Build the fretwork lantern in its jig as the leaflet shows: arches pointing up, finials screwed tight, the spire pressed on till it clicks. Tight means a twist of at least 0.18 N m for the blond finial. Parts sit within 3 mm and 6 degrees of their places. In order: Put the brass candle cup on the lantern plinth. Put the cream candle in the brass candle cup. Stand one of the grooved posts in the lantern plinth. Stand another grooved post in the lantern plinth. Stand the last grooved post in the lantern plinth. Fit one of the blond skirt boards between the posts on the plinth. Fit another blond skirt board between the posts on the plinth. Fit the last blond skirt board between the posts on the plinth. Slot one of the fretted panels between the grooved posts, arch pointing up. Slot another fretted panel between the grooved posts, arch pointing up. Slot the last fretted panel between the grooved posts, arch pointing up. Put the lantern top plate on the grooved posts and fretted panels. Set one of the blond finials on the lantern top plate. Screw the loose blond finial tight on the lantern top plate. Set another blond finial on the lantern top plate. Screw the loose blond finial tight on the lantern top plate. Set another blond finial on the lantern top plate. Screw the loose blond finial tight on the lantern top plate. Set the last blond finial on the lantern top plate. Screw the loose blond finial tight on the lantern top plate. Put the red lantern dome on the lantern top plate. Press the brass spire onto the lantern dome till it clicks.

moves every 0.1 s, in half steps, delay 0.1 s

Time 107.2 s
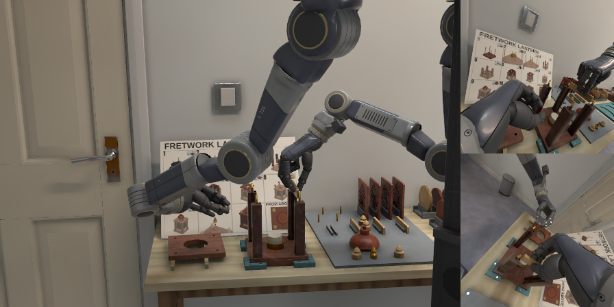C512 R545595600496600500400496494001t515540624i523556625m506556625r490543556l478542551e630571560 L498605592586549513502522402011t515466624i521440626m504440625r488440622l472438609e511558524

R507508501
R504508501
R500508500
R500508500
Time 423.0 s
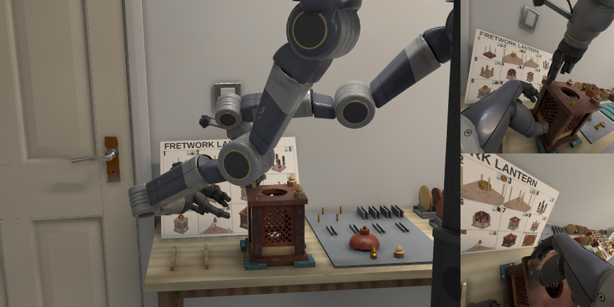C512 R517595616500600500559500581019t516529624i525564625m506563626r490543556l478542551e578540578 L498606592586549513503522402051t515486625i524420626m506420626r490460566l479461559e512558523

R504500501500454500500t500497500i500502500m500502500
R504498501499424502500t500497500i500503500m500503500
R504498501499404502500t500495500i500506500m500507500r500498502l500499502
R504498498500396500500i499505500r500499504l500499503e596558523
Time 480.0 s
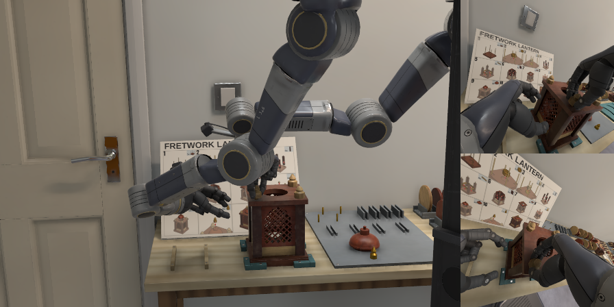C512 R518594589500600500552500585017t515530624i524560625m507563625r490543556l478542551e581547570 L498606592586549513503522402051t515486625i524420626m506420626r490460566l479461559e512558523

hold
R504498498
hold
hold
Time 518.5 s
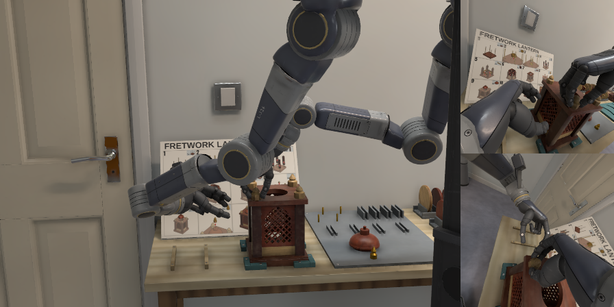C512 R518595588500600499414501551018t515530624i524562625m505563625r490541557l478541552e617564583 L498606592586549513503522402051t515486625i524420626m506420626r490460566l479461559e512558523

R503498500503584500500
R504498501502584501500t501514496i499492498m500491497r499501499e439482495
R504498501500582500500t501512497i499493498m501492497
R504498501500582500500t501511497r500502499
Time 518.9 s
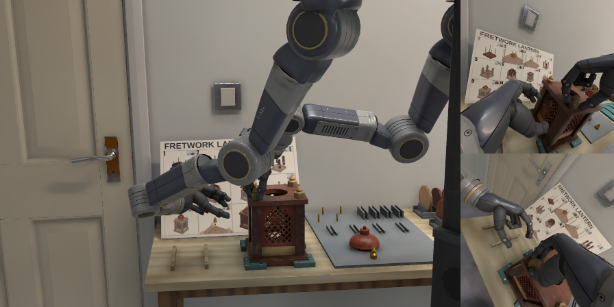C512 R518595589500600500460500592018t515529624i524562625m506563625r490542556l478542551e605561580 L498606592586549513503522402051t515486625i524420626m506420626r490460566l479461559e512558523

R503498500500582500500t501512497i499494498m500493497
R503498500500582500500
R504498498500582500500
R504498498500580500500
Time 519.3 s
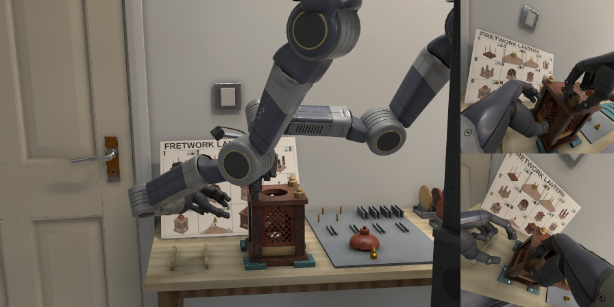C512 R518595589499600500521500598018t515529624i524561625m506563625r490543556l478542551e590554575 L498606592586549513503522402051t515486625i524420626m506420626r490460566l479461559e512558523

R504498498498572499500
R503498497500558500500
R503496497500532500500
R504496498500510500500
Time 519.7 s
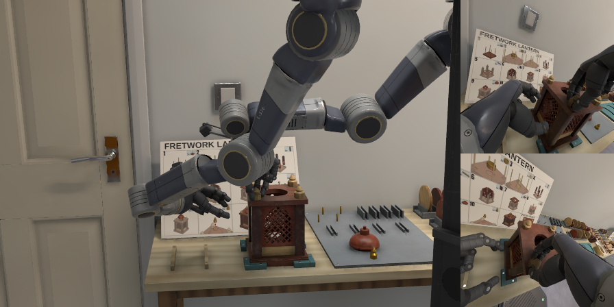C512 R518595589500600500559500581018t515529624i524562625m506563625r490543556l478542551e580546570 L498606593586549513503522402051t515486625i524420626m506420626r490460566l479461559e512558523

Rt501514496i498493498m500491497
Rt502516495i498492498m500490496
Rt501513496i498493498m500492497
Rt500504499i500498499m499497499
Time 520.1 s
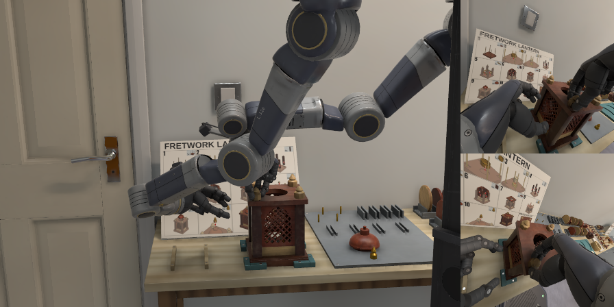C512 R518595589500600500560500580018t515529624i524562625m507563625r490543556l478542551e580546570 L498606592586549513503522402051t515486625i524420626m506420626r490460566l479461559e512558523

R503498500499494502500t500499500i500501500m499501500
R503498500499470502500t500498500i500502500m500502500
R503500500500442500500t500497500i500503500m500503500
R504500501500416500500t500496500i500504500m500504500e566544537
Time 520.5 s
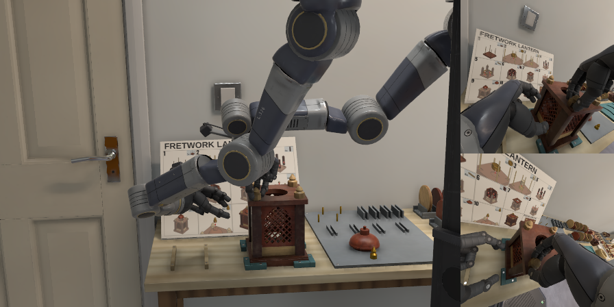C512 R518595589500600500541500591023t515527624i524565625m506566625r490543556l478542551e585550572 L498606592586549514503522402051t515486625i524420626m506420626r490460566l479461559e512558523

R504498501500398500500t500495500i500507500m500506500r500498504l501498502
R504500498500390500500t500497500i500505500l500499503
R504500498500390503500r500498507l500498506
R504498498499390502500r500500504
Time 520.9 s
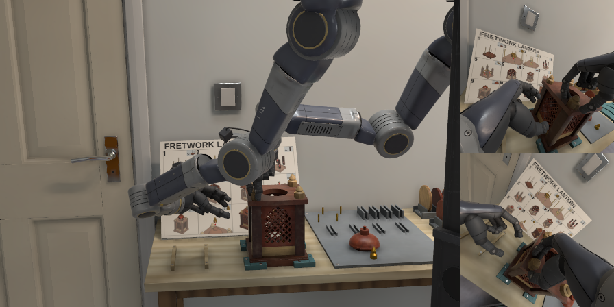C512 R518595589500600500463501593033t515523624i524571625m506571625r490541560l478540555e604560580 L498606593586549514503522402051t515486625i524420626m506420626r490460566l479461559e512558523

R503498497500390500500r500500502l500500503e581522522
R501498498502392501500r500500502l501500502
R502498501500394503500
R502500501499396502500r500500502
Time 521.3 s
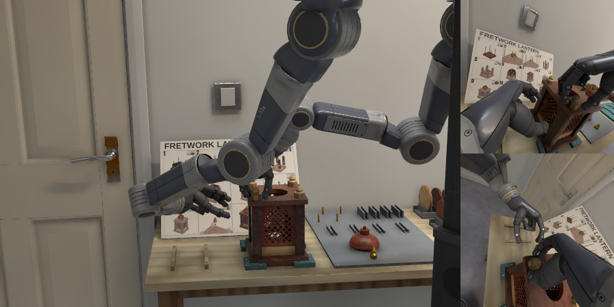C512 R518595588501600500407500537034t515522624i524571625m506572625r490541564l479539559e619564584 L498606592586549514503522402051t515486625i524420626m506420626r490460566l479461559e512558523

R502500504499396502500r500500502l500500501
R503500503500396500500
R503498503498396499500r500499501
R502498501498394499500
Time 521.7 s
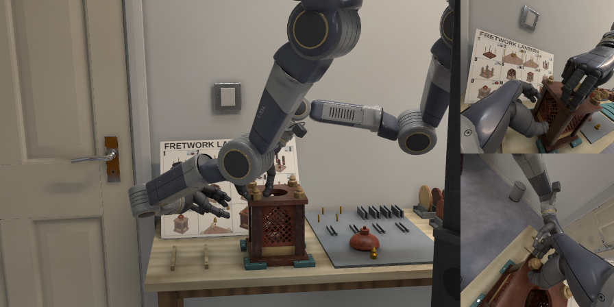C512 R519596588501600501408501461034t515522624i524571625m506572625r490541566l479539559e617557596 L498606593586549514503522402051t515486625i524420626m506420626r490460566l479461559e512558523

R502498501497390500500
R501498498497390500500
R501496498497390500500
R500494497498402499500
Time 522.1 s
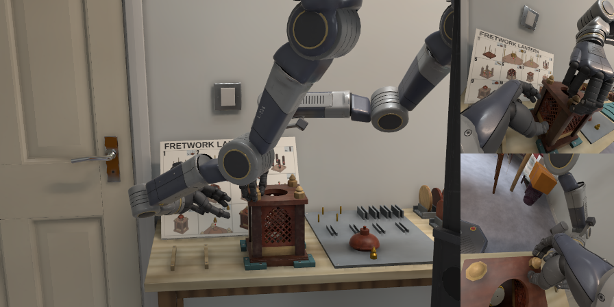C512 R519596589500600501466501406034t515522624i524571625m506571625r490540566l479539559e599543602 L498606593586549513503522402051t515486625i524420626m506420626r490460566l479461559e512558523

R500494497498420499500
R503494497499448502500
R504496498
hold
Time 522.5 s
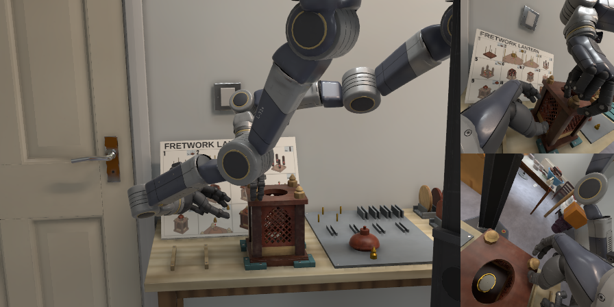C512 R518595588500600500506500400034t515522624i524571625m506571625r490540566l479539559e586533599 L498606592586549514503522402051t515486625i524420626m506420626r490460566l479461559e512558523

hold
hold
hold
Rt500504500i500495500m500495500
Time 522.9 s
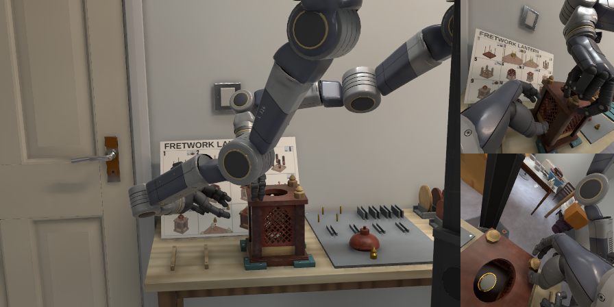C512 R518595589500600500506500400034t515522624i524571625m506571625r490540566l479539559e586533599 L498606592586549513503522402051t515486625i524420626m506420626r490460566l479461559e512558523

R503498500
Rt500504500i500495500m500495500
Rt500503500i500495500m500495500
Rt500503500i500495500m500495500
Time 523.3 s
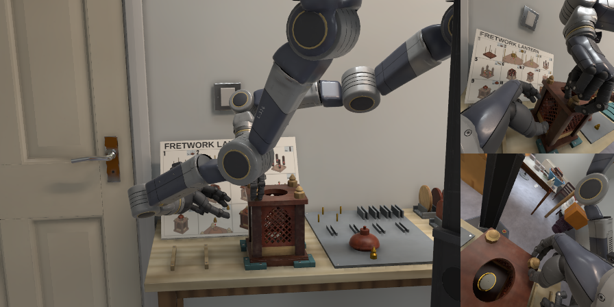C512 R518595589500600500506500400023t515527624i524565626m506565626r490540566l479539559e586533599 L498606592586549514503522402051t515486625i524420626m506420626r490460566l479461559e512558523

R503500500500502500500t500503501i500497500m500495500
R503500500500514500500t500499500m500499499
R504500501500528500500t500509497i499494498m500495497r500500499l500500499e530516517
R504500501500544500500t501519494i498490497m500491496r500500497l500500497
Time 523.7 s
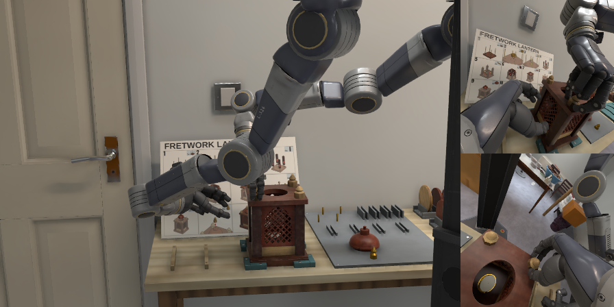C512 R518595589500600500495500400020t515528624i525563626m506563625r490540566l479539559e589535600 L498606592586549514503522402051t515486625i524420626m506420626r490460566l479461559e512558523

R504500501500558500500t502524491i497487495m499488495l501500497
R503498500500564500500t503523492r500500497
R503498500500564500500i497486495m499487495r500500497l501501498
R503498500502564501500l500500498
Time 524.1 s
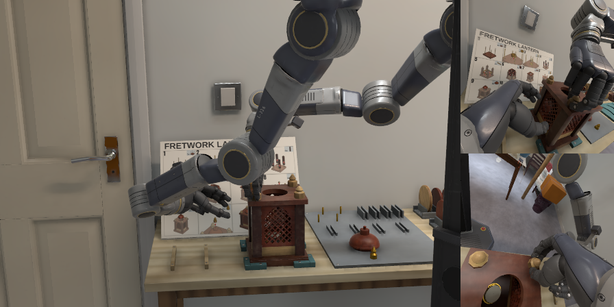C512 R518595589500600500452500412017t514530624i524562625m505562625r491540562l479540556e603545602 L498606592586549513503522402051t515486625i524420626m506420626r490460566l479461559e512558523

R503498500502566501500t504523492m500488495r500500497l500500498
R503498500500566500500r500500497l500500498e552534489
R503498500500564500500
R503498500500564500500r499501498l500501498
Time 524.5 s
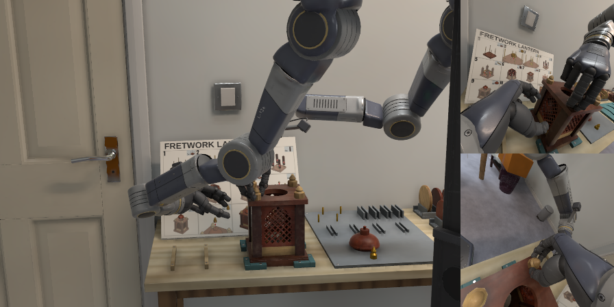C512 R518595589500600500416500446017t515530624i524562625m505562625r491540559l479540553e615553599 L498606592586549514503522402051t515486625i524420626m506420626r490460566l479461559e512558523

R503498500500564500500
R503498500500564500500
R501498498500566500500r500501499l500501499
R501498498500566500500
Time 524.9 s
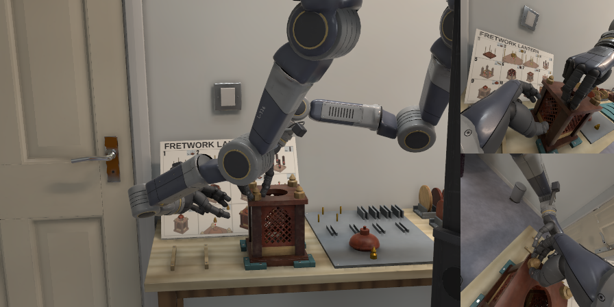C512 R518595589500600500400500491017t515530624i524562625m505561625r490541557l478541552e620560592 L498606592586549513503522402051t515486625i524420626m506420626r490460566l479461559e512558523

R503498500500564500500
R503498500500564500500m501490496r500501499
R501498498500566500500
R501498498500566500500
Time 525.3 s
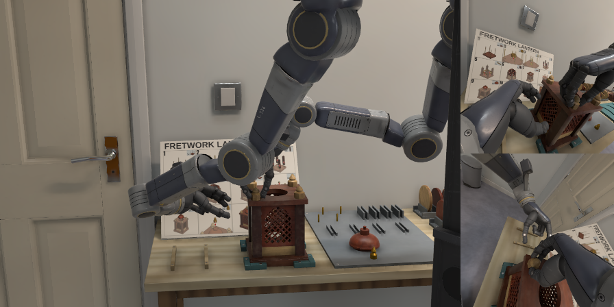C512 R518595589500600500408500539017t515530624i524562625m506561625r490542556l478542551e619563585 L498606592586549513503522402051t515486625i524420626m506420626r490460566l479461559e512558523

R503498497500564500500e468496491
R503498497501564498500
R501498498501564498500
R501498498500566500500
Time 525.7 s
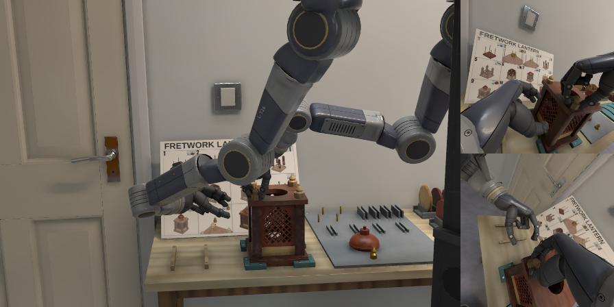C512 R518595589500600500437500578017t515530624i524562625m506562625r490542556l478542551e611562582 L498606593586549513503522402051t515486625i524420626m506420626r490460566l479461559e512558523

R501498498500566500500
R501498498500564500500
R501498498498564499500
R500498500498566499500
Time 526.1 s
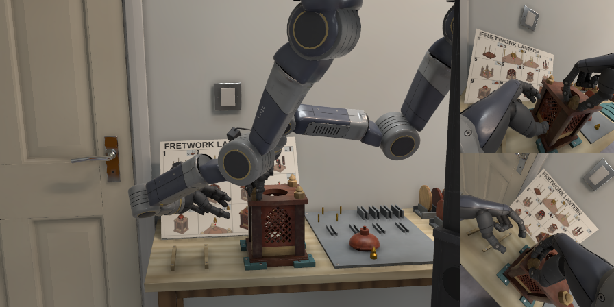C512 R518595589500600500481500598017t515530624i524562625m506562625r490542556l478542551e600558579 L498606592586549513503522402051t515486625i524420626m506420626r490460566l479461559e512558523

R501498498500566500500
R501498498500564500500
R501498498498562499500
R501498498498552499500
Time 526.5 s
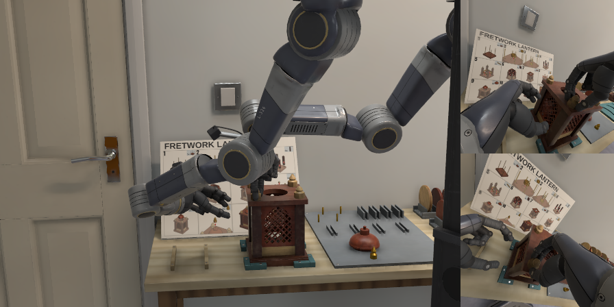C512 R518595589500600500529500596017t514530624i524562625m506562625r490542556l478542551e588552574 L498606592586549513503522402051t515486625i524420626m506420626r490460566l479461559e512558523

R501498498500536500500
R503498500499520502500
hold
hold
